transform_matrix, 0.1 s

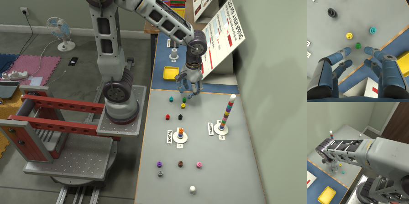R 636 8 58, 0 0 -100, -71 71 0, 31, tips 18 -24 146, 18 23 146, -18 24 146, -18 -23 146. Camera 545 -725 771, -6 67 -74, 100 9 0
matrix: -0.707 -0.707 -0.003 0.636 -0.707 0.707 -0.001 0.008 0.003 0.002 -1.000 0.058; gripper: 0.031; thumb: 0.018 -0.024 0.146; index: 0.018 0.023 0.146; middle: -0.018 0.024 0.146; ring: -0.018 -0.023 0.146

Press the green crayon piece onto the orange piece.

matrix: -0.707 -0.707 -0.003 0.636 -0.707 0.707 -0.001 0.008 0.003 0.002 -1.000 0.052; thumb: 0.018 -0.023 0.146; index: 0.018 0.024 0.146; middle: -0.018 0.023 0.146
